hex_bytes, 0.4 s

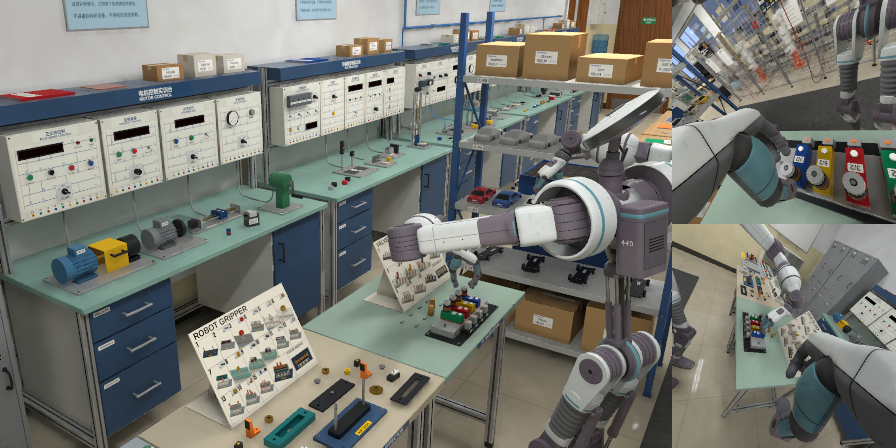R 882 785 2518, -1 100 0, -93 0 -36, 22, tips 24 29 133, 25 88 135, 9 54 92. L 499 1047 2238, 0 100 -1, -100 0 -5, 39, tips 21 -28 153, 33 -88 155, 9 -88 154. Base. Camera 1169, 0 34 94, 100 0 0

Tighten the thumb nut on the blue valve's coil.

800800800800800800D0D8008008008008008008008008007F07DC8417FF7E57FAAB3800800800800800800800800800800800800
